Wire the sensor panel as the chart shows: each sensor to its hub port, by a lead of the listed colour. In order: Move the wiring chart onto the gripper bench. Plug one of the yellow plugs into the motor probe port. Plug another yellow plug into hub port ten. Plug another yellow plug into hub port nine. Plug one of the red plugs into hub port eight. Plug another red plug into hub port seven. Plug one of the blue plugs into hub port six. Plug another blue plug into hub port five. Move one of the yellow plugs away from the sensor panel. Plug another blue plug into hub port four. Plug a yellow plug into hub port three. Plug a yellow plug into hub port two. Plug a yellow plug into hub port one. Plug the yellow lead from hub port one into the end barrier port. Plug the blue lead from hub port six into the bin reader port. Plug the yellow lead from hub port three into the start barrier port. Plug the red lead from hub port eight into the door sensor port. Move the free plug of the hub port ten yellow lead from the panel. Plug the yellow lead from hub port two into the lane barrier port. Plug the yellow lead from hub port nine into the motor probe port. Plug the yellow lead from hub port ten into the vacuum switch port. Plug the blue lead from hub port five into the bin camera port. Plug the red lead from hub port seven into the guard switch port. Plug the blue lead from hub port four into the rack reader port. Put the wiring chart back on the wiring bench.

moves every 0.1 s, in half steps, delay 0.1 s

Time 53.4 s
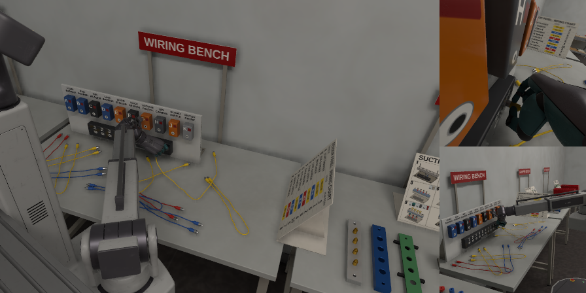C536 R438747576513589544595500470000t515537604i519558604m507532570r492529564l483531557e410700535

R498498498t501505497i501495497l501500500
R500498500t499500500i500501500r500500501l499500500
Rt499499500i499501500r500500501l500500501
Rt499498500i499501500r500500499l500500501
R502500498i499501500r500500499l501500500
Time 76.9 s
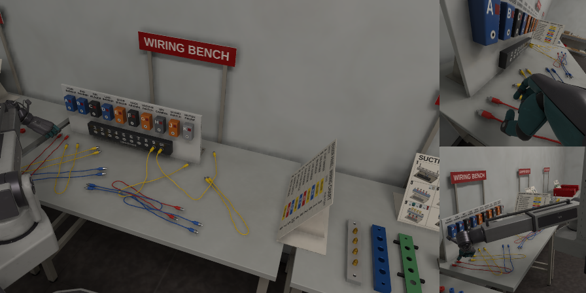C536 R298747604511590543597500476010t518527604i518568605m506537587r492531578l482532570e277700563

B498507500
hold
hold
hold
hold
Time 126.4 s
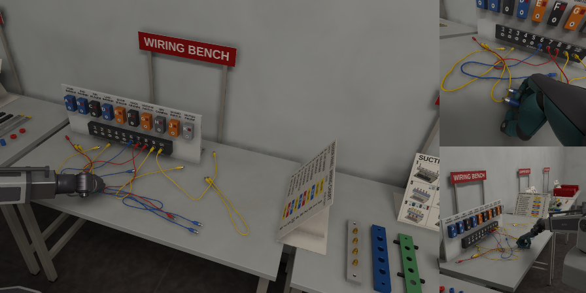C536 R366762516459590514532500595010t518527604i518568605m506536586r492532578l482532570e360711471

Rt500502500i500499501
Rt500505500i500497501
Ri500497501
Rt500504500i500497501
Ri500497501
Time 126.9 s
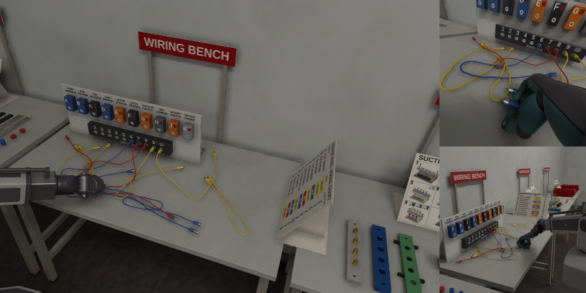C536 R367762516459590515532499595003t518531604i519562603m506536586r492532578l482532570e360712471

Rt499502500i500496500
Rt499503500i500496499
Rt499500500i500499500
Rt500502499i501498499m500499498r500499498l501500499
Rt500503499i501496498m500498496r500499496l502499496
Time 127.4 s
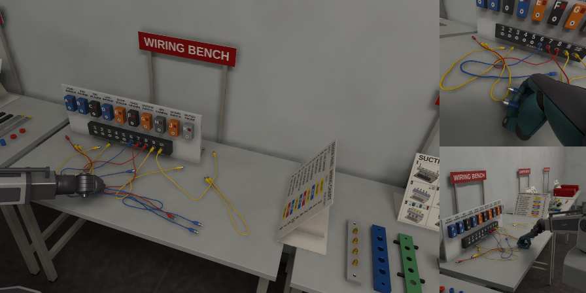C536 R367762516459590514532500595000t518533603i519559604m506536586r492532578l482532570e360712471

Rm500498496
Rt499504499i500495498m500498496r500499496l502499496
Ri501495497m500498496r500499496l502499496
Rm500499496r500499496l501499496
Rm500499496r500499496l501499496
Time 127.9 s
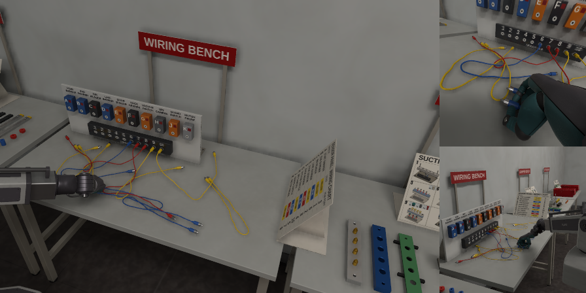C536 R367763516459590514532500595000t519535604i519559604m507533580r492530573l484530564e360712471

R502502506m500499496r500499496
R505500510m500499496r500499496l501500498
R505494508m500499496r500499496l500501498
R502486504
R502474502t500502498i500495498m500500497r500500496l500501499
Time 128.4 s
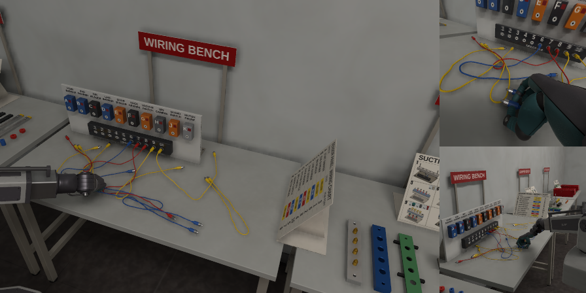C536 R367762517459590514532500595000t518535604i520559604m507532574r492529568l484530559e361711472

R500466502t500500499i500496499m500501499
R500456502i500497499m500501501r499501499l500501502
R500448500m500501504r499501501l500501504
R500452500m500501504r499501502l500501505
R502462500
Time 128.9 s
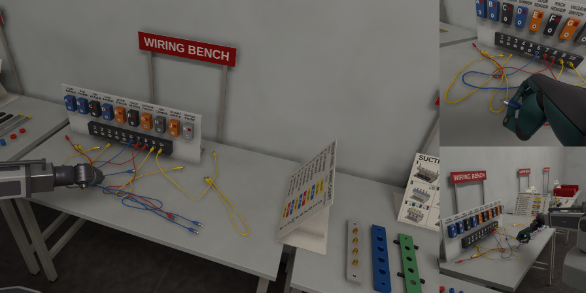C536 R367750517459590514532500595000t518534604i519559604m507532575r492529568l483531560e360703472

R502478502
Rm500501502r500500501
hold
hold
R505498510498508502500t500503498i501495497m500500499r500500498
R508494521492516503500m500499497r500499496l501500498
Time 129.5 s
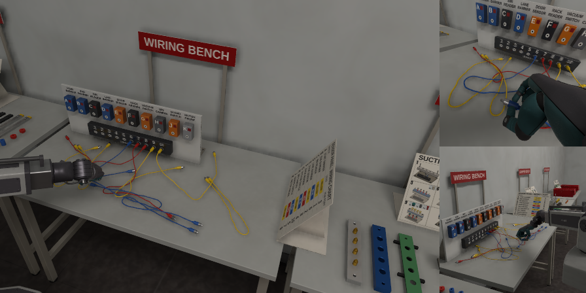C536 R367746517459590514532500595000t518534604i519559604m507534578r492530571l483531562e360699472

R511490539486528501500t500504498i501494497m500499496l501500497
R514486555482542501500m500499496r500499496l501500497
R517486565482554501500t500505497i501493496m500499496r500500496l501500498
R520488571484562501500t500506496m500500496r500500496l501500498
R522492579486564501500t501507496i502492495
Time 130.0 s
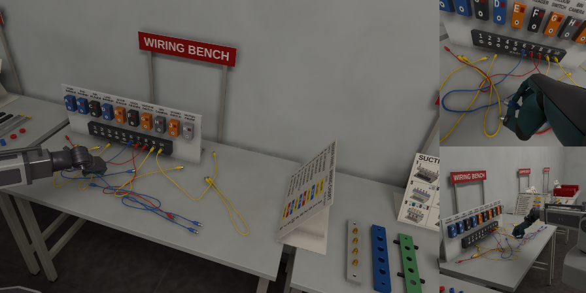C536 R370744528461591515559512580000t518535604i519558604m507533573r492529567l483531559e355693483

R524496580490564499500t501508495i502491494r500500497
R522496579496564496500t500509495i502490494
R518496575500562494500t500510494i502489494
R516502575503562492500
R516506577505560490500
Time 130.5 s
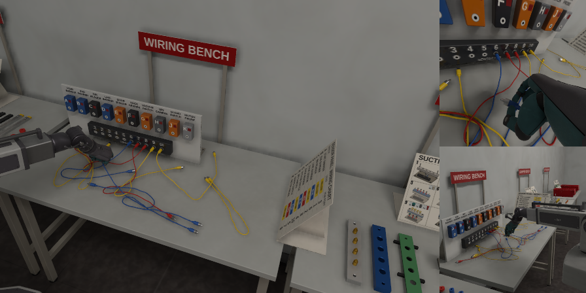C536 R376742549473592528593517533000t518535604i519558604m507533570r492529564l483531557e347690505

R518510577507558487500t501510493
R520512579509556483500
R520514577511550481500
R520516571513542483500
R519516561509528487500
